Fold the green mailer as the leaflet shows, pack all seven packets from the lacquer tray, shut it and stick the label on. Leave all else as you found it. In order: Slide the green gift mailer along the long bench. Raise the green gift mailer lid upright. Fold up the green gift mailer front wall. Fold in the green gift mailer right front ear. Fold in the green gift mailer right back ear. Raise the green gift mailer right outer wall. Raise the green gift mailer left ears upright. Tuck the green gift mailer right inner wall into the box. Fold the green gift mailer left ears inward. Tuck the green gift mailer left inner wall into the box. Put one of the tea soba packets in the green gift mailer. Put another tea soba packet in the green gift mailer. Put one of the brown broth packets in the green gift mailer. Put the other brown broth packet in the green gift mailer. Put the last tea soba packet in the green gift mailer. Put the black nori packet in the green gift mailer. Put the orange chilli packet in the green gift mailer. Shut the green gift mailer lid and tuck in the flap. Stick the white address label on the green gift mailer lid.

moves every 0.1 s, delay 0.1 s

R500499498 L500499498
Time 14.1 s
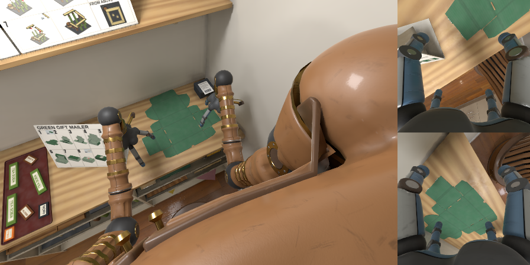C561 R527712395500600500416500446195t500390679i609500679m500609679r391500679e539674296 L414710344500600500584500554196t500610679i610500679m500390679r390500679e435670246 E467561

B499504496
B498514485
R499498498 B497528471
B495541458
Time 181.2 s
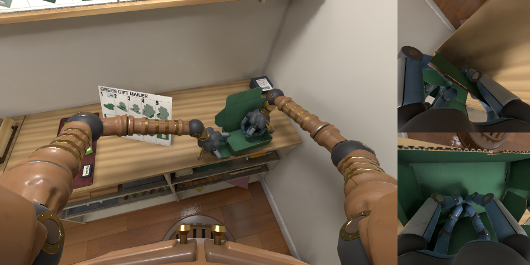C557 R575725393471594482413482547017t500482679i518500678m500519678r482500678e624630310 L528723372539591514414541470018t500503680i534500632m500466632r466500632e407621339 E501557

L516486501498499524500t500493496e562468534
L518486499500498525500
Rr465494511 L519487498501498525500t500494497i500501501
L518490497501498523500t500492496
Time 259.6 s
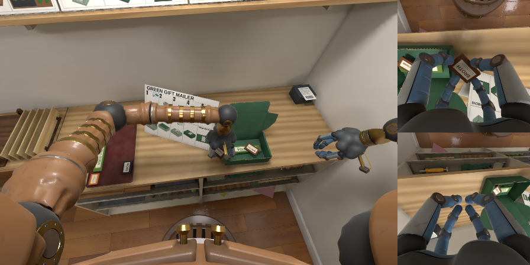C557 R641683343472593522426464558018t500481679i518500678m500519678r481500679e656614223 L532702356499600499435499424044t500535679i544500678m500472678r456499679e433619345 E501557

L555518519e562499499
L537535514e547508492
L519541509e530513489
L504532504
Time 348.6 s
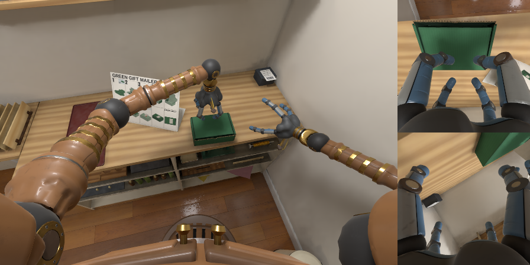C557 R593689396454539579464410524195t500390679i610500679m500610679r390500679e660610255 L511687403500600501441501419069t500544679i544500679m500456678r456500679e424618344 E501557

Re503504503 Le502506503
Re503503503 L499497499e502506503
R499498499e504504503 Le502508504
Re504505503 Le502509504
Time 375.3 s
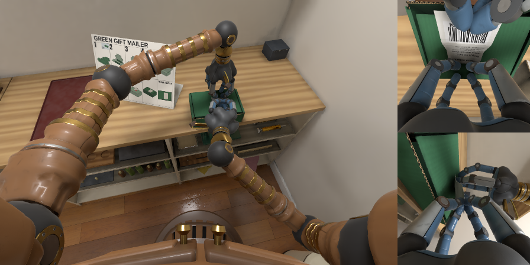C557 R525643378513525596567427510003t500489678i511500678m501512678r489501678e593670258 L523653406500600502441502419026t500521678i524500679m500476679r476501679e432593355 E501557

R499497499502500500500t500506496i493500496m500493496 Lm499501500r500499500
R499499499t500508496i492500495m500491495r511499494 Lt500504501
Rt500508495i491500495m500490494r513499493 Lt500503501
hold
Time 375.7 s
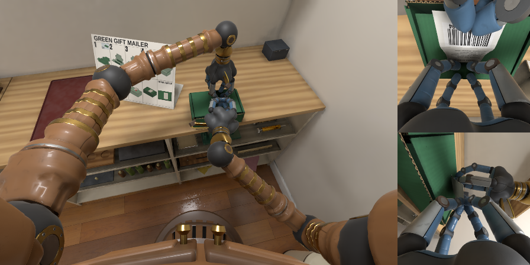C557 R525642378513523596567427508003t500489678i511500678m501512678r489501679e593670258 L523653406500600502441502419027t500524678i524500679m500477678r477501678e432593355 E501557

Rr512498493 L499502498
Rt500508496i490500495r512499493 L499493500r499498501
R500499499 L500482501m500499500
R500498499 L500474500t500500501
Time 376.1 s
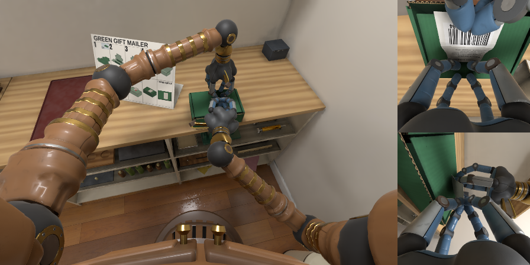C557 R525642378513523596567427508003t500489678i511500678m501512678r490500679e593670258 L523651407500600502441501419029t500525679i524500679m499477679r476500679e432593355 E501557

R500497500 L499474498t500499500r500501500
R500497503498499500500 L499478497t500498499
R500497507495498499500 L499485495499501500500e500490502
R500497509493498499500 L500491493498502500500
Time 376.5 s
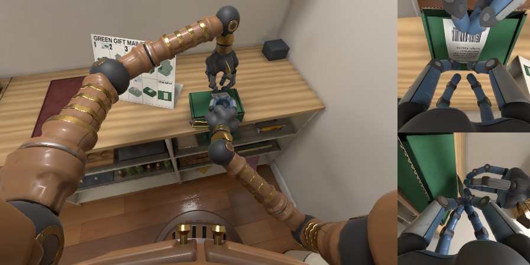C557 R525641380512525596567427511003t500489679i511500678m501512678r490501679e592671258 L523641406501600501441501419029t500524679i524500679m499476678r475500679e432589356 E501557

R500498508494498499500t500506496i492500495m499491495r510499494 L499495492
R500499504496498499500t500506497i493500496m499493496r509499495e485504498 L499497493499501500500
Rt500505497r508499495
Rm500493497r509500495 L499499499
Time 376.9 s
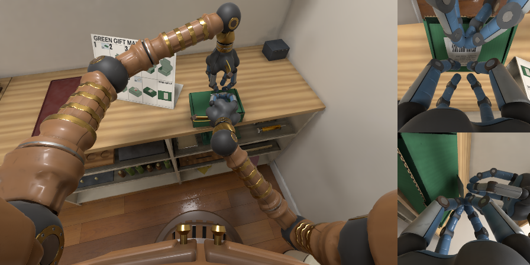C557 R525641383510533594566427519003t500489679i511500678m501512678r489500679e584673258 L523639403501600499439500421028t500524679i524500679m499476678r476500679e432587356 E501557

hold
Ri494500497
hold
hold
R499499498
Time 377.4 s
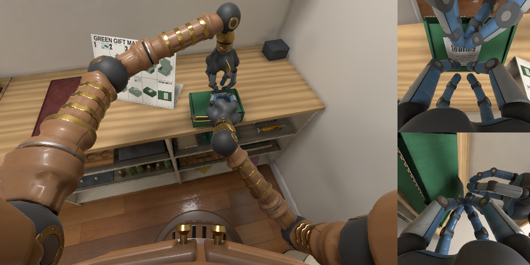C557 R525641382510533594566427518003t500489679i512500678m501512679r489501679e584673258 L523640404500600499439500420028t500524679i524500679m499476678r476500679e432587356 E501557

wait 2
R499500502 L500502499
R499502504 L500504499
R499504503 L500506499
R499506500499500500500 L500508499
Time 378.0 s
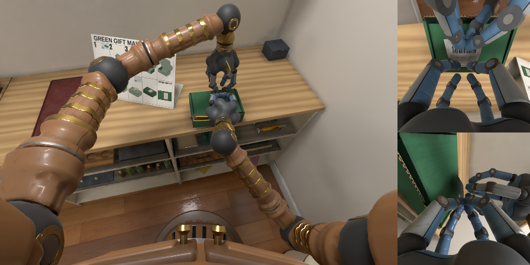C557 R525641384510533594566427519003t500489679i512500678m501512679r489501679e583673258 L523641404500600499439500420028t500524679i524500679m499476678r476500679e432588356 E501557

R500508498498500499500 L500514497
R500510496497500499500 L500519495
R500510495496500499500 L500520495
R500509495496500499500 L500517496
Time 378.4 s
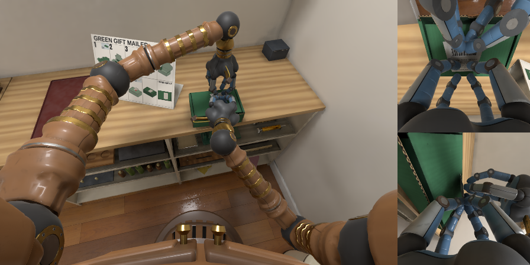C557 R525645383510535593565427521003t500489679i512500678m501512679r489501679e584673258 L523647403500600499439500421028t500524679i524500679m499476678r476500679e432591355 E501557

R499506496 L499514496
Rt500506496m501494496r510499494 L499512497
R499501499 L499509498
Rt500507496i491499495m500491495r511500493 L499507499t500503502
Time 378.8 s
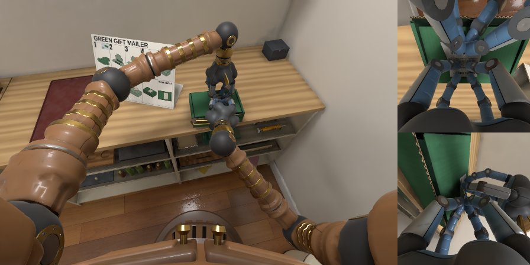C557 R525648382511538592564427523004t500489679i512501679m501512679r489500679e585673258 L523653402500600499439500420026t500521677i522500678m499476678r476500679e431595354 E501557

Rt500506497i493499496m499491495r509500495 L500507498i502501501
L500508498t500505503
Lt500506504i503501502m500500501e500501500
Rt500507497i492499496m499490494r511500494
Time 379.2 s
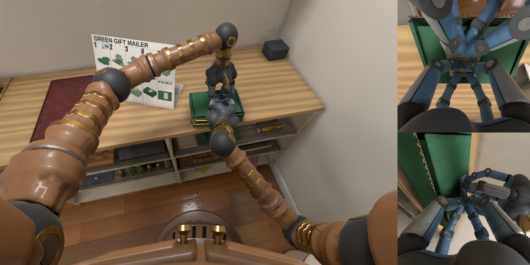C557 R525648382511539592564427523004t500489678i512501678m501512679r489500679e585673258 L523653403500600500439500420025t500520677i522500678m500476678r477500678e431595355 E501557

Rt500507496i491499495m499488493r512500493 Lt500507504
Rt500508496 Lt500508504i504501502
Rt500506497i493499496m499491495r509500495 Lt500509504m500499501
Rt500502499i498500499m500497498r503500498 Lr499499501
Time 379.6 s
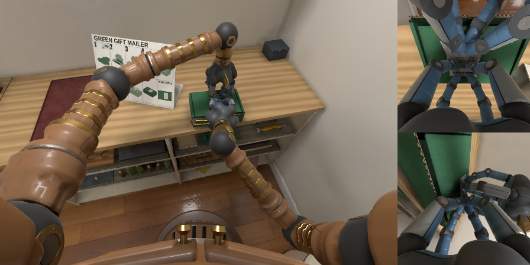C557 R525648382511539592565427523003t500489678i512501678m501512679r489500679e585673258 L523653403500600499439500420024t500521678i522500678m500477679r477500679e431594355 E501557

Rt500499500i501500500m500501500r499500500 Lt500510504i505501502
Rt500498500i501500500m500501500r498500500
Rt500498500i502500500m499502500r498501500 Lt500511504m501498501
Rt500497500i502500499m499502499r497501500 Lt500511505i505500503m501497501
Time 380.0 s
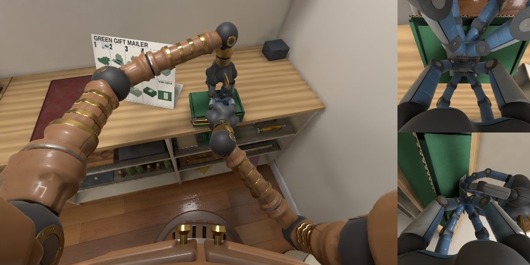C557 R525648382510539592564427523006t500488679i514501679m502514679r488500679e585673258 L523653403500600500439500420025t500522678i523501678m500478678r477501678e431594355 E501557

Rt500494500i505500499m499505499r494500500 Li505500503
Rt500488499i512499499m499512499r489500500 Li505499503m500496502r497498502
Rt500488498i511499500m499509500 Lt500510505m499496502r497498502
Rt500492500i506499501m499505501 Lt500509504i505498502r496498502
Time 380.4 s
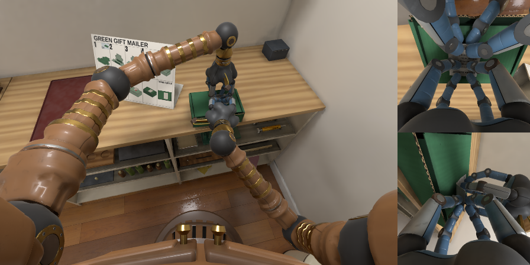C557 R525648382510538592564427523024t500478678i522501678m501522678r480500678e585673258 L523653402500600500439500420028t500525679i524501679m501477678r478500678e431594355 E501557

Rt500499501 Lm499496502
Rt500502501
Ri499500500 Lt500508503r495498502
Rt500503499i495500498m500495498r504500498 Lm498495502
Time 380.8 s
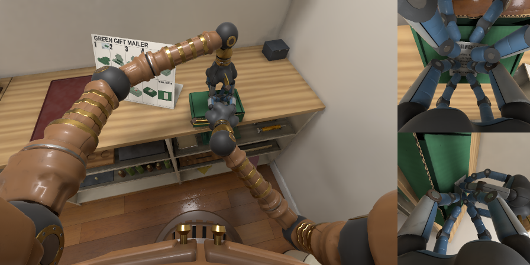C557 R525648382510538592564427523031t500474679i525500679m500525679r476500679e585673258 L523653402500600500439500421028t500525679i524500679m501477678r478500678e431594355 E501557

Rt500506497i490500496m500490496r510500496 Li504498501
Rt500507497i489500495m500490495r510500495
Rt500503499i495500498m500496498r505500498 Lr495499502
Rt500495502i508500503m500508503r492500503 Lt500507503
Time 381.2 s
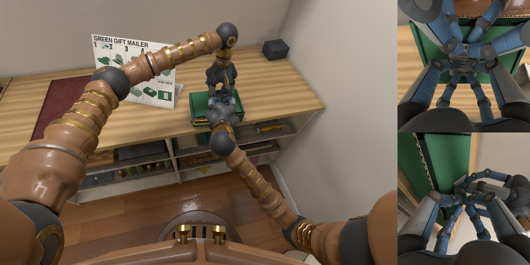C557 R525648382510538592564427523015t500481676i516500675m500516675r485500675e585673258 L523653402500600500439500421029t500525679i525499679m500477678r477500678e431594355 E501557

Li502500501r494499503
R500499499t500496502 Lm498495503
R500499496
R501499493i501500501r499500501 Li501500501
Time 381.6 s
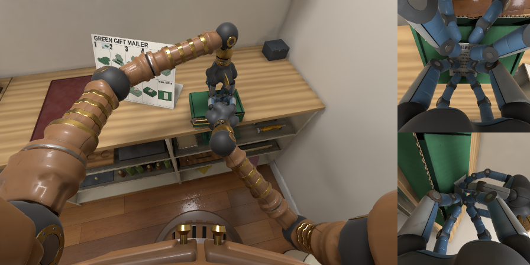C557 R525648382510538592564427523029t500475679i524500678m500524678r476500678e586672258 L523653402500600500439500421029t500525679i526499679m500477678r477500678e431594355 E501557

R502499490 Lt500506502m498494503r494499503
R502500487 Li500501500r493499503
R502502483 Lt500505502
R503503480501500501500
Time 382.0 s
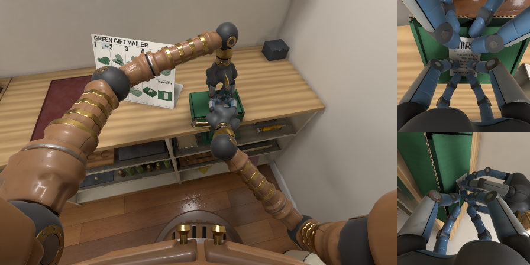C557 R526648377510538592564427523029t500475679i525500679m500524678r475500679e593671258 L523653402500600500439500421030t500526680i525499679m500477679r477500679e431594355 E501557

R504504477502500501500 Lt500504502
R505503477502500500500 Lt500503502i500501500
R504502485e514495495 Lt500503501m498493503
Lt500502501i499500500
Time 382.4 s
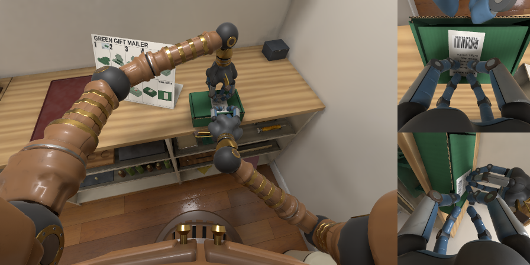C557 R527649369510536593565427521029t500475679i525500679m500524678r475500679e603667257 L523653402500600500439500421030t500526680i525500679m500477679r477500679e431594355 E501557

hold
Lm499493503
Lt500501501i499500499
Lr493500503
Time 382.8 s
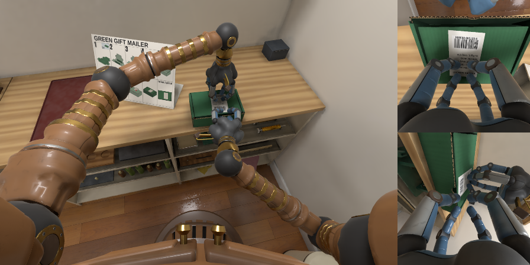C557 R528649368510536593565427521029t500475679i525500679m500524678r475500679e603667257 L523653402500600500439500421030t500525680i524500679m500476679r476499679e431594355 E501557

hold
R499499501 Lt500501500m499493503
Lt500500501
Lt500500501
Lt500499500
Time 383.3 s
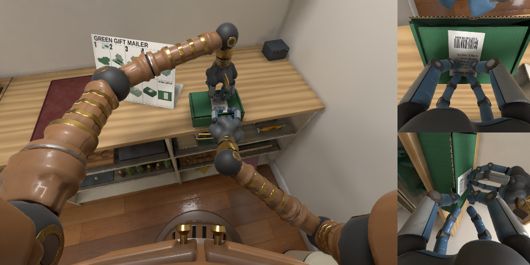C557 R528649368510536593565427521029t500475679i525500679m500524678r475500679e603667257 L523653402500600500439500421030t500525680i524500678m500476679r476499679e431594355 E501557

hold
R499504498501499501500 L499505499r493501503
R499510495503497502500 L498499498
R499516493504495503500e535482498 L498495496
R498521492504493505500e543475504 L499495492r494502503
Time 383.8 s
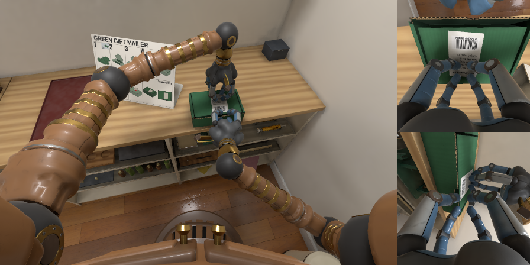C557 R527653366505533594566428521029t500475679i525500679m500524678r476500679e611663255 L523652401500600500439500420034t500525679i524500678m499472681r471500681e430594354 E501557

R498524493503492505500e540475506 L500498488t500499499m501501500r500501500
R497526497503493504500e530480502 L500501486m501505498r505500498
R496523501503494503500e518487499 L500505488r506499498
R496517504502496502500 L499508494m500504498r505499498
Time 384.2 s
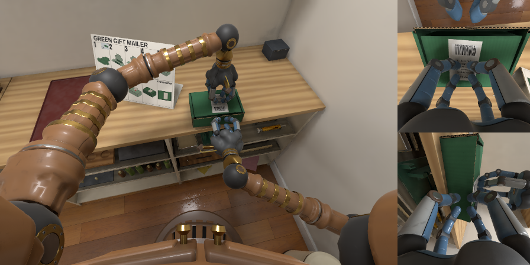C557 R526663365495528596568431524029t500475679i525500679m500524678r476500679e623656256 L523652397500600500439500421031t500524679i524500678m500473680r473500680e429595354 E501557

R497510506501497501500 L499509497
R498504508 L499508498
R499501506 L500504496m500501500
R499500503 L500496491r500501501
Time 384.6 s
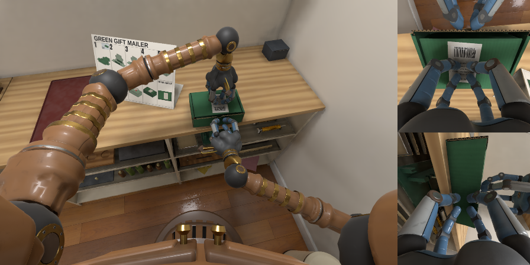C557 R525666368491527596569432525029t500475679i523500678m500524678r476500679e625654257 L523653396500600501439501420028t500524678i524500678m499476678r477499678e429596354 E501557

L500494488m501500501
Ri503500501 L499497487
L499503489
L500508494
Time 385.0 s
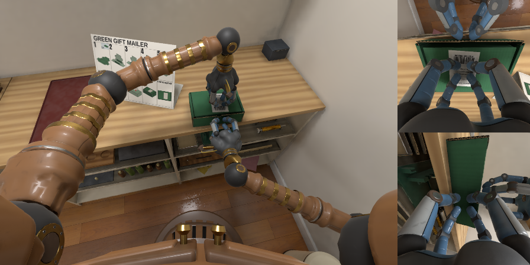C557 R525666369491527596569432525030t500475679i523500678m500524678r476500679e625654257 L523653391500600500439500420028t500523678i524500678m500476679r476500679e427598353 E501557

Ri503500502 L500508498
hold
L499502496m500499500r499499500
L499496491r498499501e499497501
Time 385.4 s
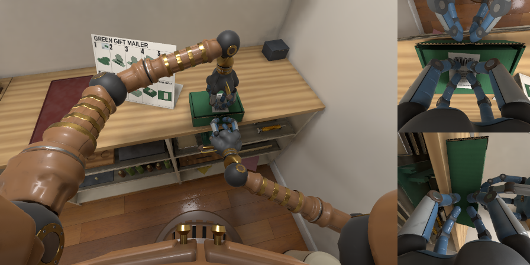C557 R525666369491527596569432525030t500475679i524500679m500524678r476500679e625654257 L523654391500600500439501420027t500523678i524500678m500477678r477501678e427598353 E501557

L500493488m500498501
Ri503500501 L500495486m500499500
L500502488
L499508493
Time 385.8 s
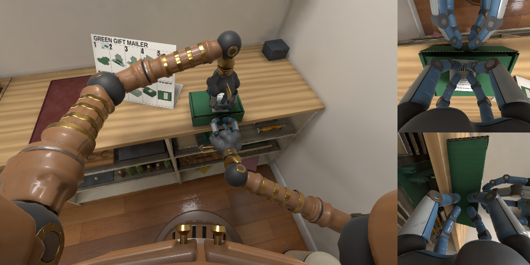C557 R525666369491527596569432525030t500475679i525500679m500524678r476500679e625654257 L524653386500600500439500420028t500523678i524500678m500476679r476500679e426599353 E501557

L499508498
L499505499
Lm500500501r499500501
hold
Ri501500501
Lm499499501r498500501
hold
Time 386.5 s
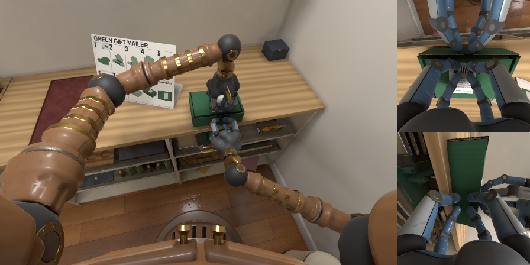C557 R525666369491527596569432525030t500475679i525500679m500524678r476500679e625654257 L524654386500600500439501420027t500523678i524500678m500477678r477500678e426600353 E501557

Ri501500500 L499504499502500500500
L499503501507500501500m499498502r498499502
L499503502509500501500
L499506502t500501501
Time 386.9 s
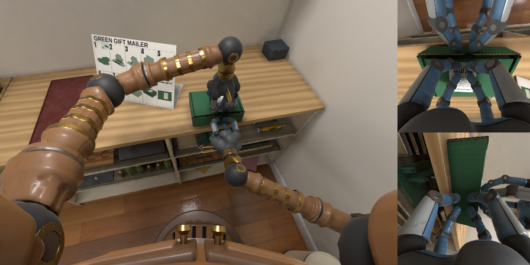C557 R525666369491527596569432525030t500475679i526500679m500524678r476500679e625654257 L524654386499600507439505421027t500523678i523501678m500476679r476500679e426599353 E501557

Ri499500500 L497506502i501499501
L492506502m500500499r499500500
L490505506500499500500t500502502
L492504512498499500500e499497501
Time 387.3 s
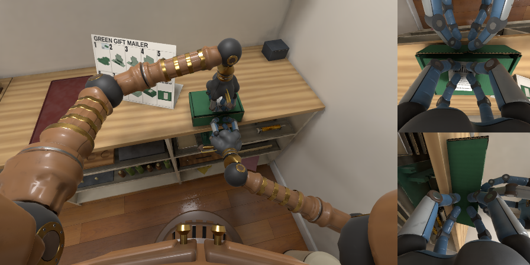C557 R525667369491527596569432525030t500475679i525500679m500524678r476500679e624654257 L522654388500600509440507420026t500522678i523500678m500476679r476500679e423600353 E501557

L495504519497500500500t500504502e503495502
L496505526496500500500t500504502i501499501e508494503
L496505528496500500500t500504502i501499501
L497504527497500499500i501499501
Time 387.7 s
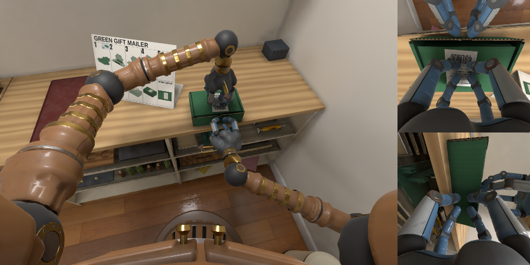C557 R525666369491527596569432525030t500475679i525500679m500524678r476500679e625654257 L521653397500600501440501420028t500524679i524500679m500477678r477501678e427596354 E501557

L500505521498500499500m500499501
L504505514r497499501
L508505507
L510506500t500499500r496498502
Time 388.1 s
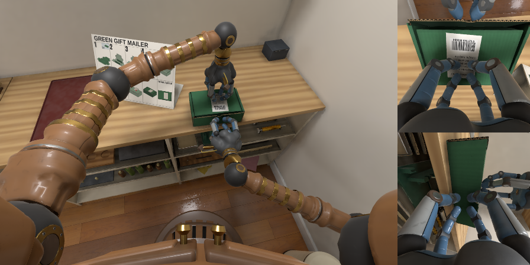C557 R525666369491527596569432525030t500475679i525500679m500524678r476500679e625654257 L523653403500600498440498420030t500527680i524500679m500478678r477501678e432594355 E501557

L509507492502501499500t500498499
L506507482503501499500t500498499m501497501
L503507474504500500500m501497501
L501507470505500500500t500499500i501501500e488510496
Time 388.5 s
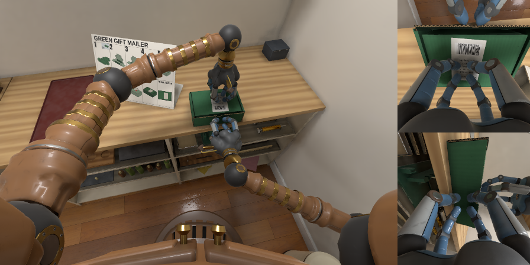C557 R525666369491527596569432525030t500475679i525500679m500524678r476500679e625654257 L525653397499600503440502420028t500523679i523499679m499476679r475497679e431596354 E501557

L501507471505500500500m502498501e490507497
L501507474503500500500m501499501r499503501
L500507481502500500500t500504502i504502502m501500501
Lt500506503r500504501
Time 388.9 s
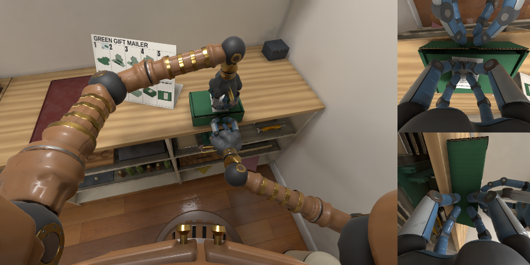C557 R525666369491527596569432525030t500475679i525500679m500524678r476500679e625654257 L526654388499599511440508420025t500519677i521499677m500474679r475499679e427598353 E501557

Lt500507503i505502503m501501500
L499506497t500508504i506502503r501502500
Lt500508504i506502503m501501500
L499500497t500515504i513502503m501496500r495502500
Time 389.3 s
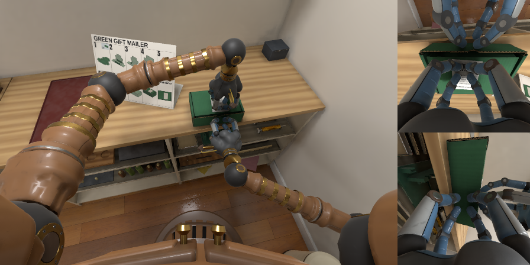C557 R525666369491527596569432525030t500475679i525500679m500524678r476500679e625654257 L526654388499599510440508420025t500520677i521499678m500475679r475500680e427598353 E501557

L499490497t500523504i520502503m500489500r488502500
R499499499 L496478497t500528501i526502501m500484499r484500499
L491469498i517500499m499482499r483499499e491474506
R498499501 L487466499t500511498i513499499m499482500r483498500e486465507
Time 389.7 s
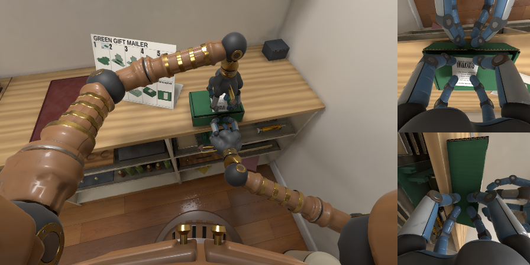C557 R525666368491527596569432525030t500475679i524500679m500524678r476500679e625654257 L525647387499600510440507420063t500546680i543502680m501464679r463502679e427596353 E501557

R498500505 L483465501t500507499i510498499m499484500r484499500e485468505
R497500509i501500500 L476468501498500500500r490499500e479465503
R497499512 L467473500496500501500t500502500e472466500
R497499513 L459477498495500502500i501500500m500498500r498500500e468465497
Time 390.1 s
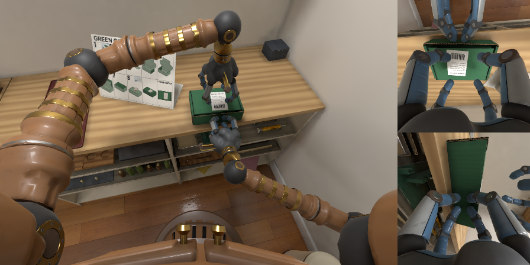C557 R524666372491527596569432525030t500475679i523500678m500524678r476500679e623655258 L514632387499600508440506420090t500555679i555500679m500446679r446500679e415577356 E501557

R497499513i502500501 L455479497494500503500e466469494
R497499509e496502505 L456480498494500503500e470466493
R498499505e495502503 L462484498494500503500e476473493
R501498499i502500501 L474488498495500502500e485487495
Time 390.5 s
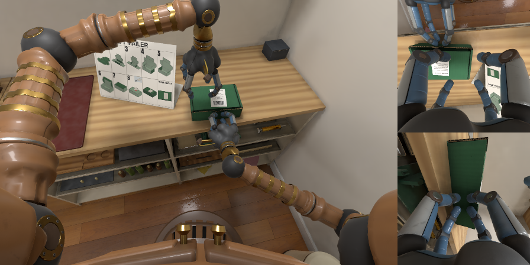C557 R524666376491527596568432525030t500475679i524500678m500524678r476500679e621656260 L498625386495600502440498420090t500555679i555500679m500445679r445500679e405567353 E501557

R503499491i502501501 L488495499e494497498
R505498485
R507496481i500500499 L500500499
R515493484i499500500
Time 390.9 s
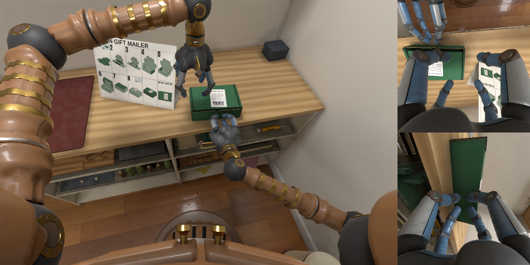C557 R525666372491527596568432525030t500475679i525500679m500524678r476500679e623655258 L493624386494600498440495420090t500555679i555500679m500445679r445500679e400564352 E501557

R527489491
R536486497
R542485501
R547483506501499500500
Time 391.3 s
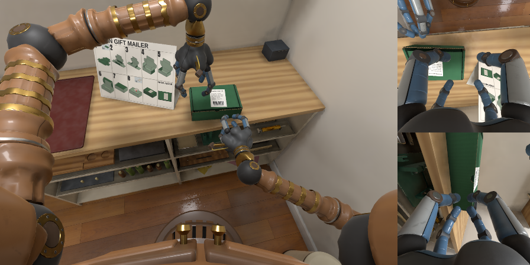C557 R540661369491527596569432525030t500475679i525500679m500524678r476500679e637644252 L493624386494600498440495420090t500555679i555500679m500445679r445500679e400563352 E501557

R551479513502498501500
R554477518503496501500e540454486
R555477520503495500500
R551478519503495500500
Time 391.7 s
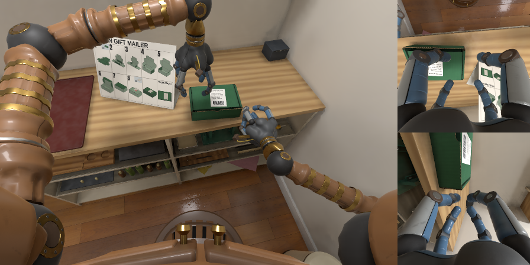C557 R563651377486524596568432527030t500475679i524500679m500524678r476500679e654624244 L493623386494600498440495420090t500555679i555500679m500445679r445500679e400563352 E501557

R541480516503495500500e519465485
R527487510503497500500e511478491
R512493504e504492497
hold
